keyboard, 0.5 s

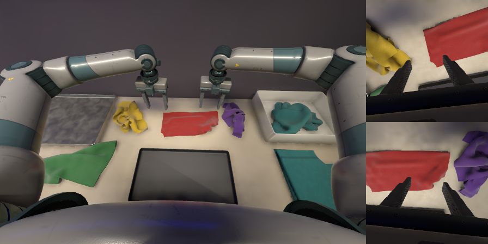R 141 523 462, 0 100 0, 99 0 -11, 81. L -133 516 451, 0 100 0, 99 0 -11, 81. Base. Camera 680, 0 83 56, 100 0 0

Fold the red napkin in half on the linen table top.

R> d16 f18 w15 e19 x17 L> d3 f23 w16 e20 x18
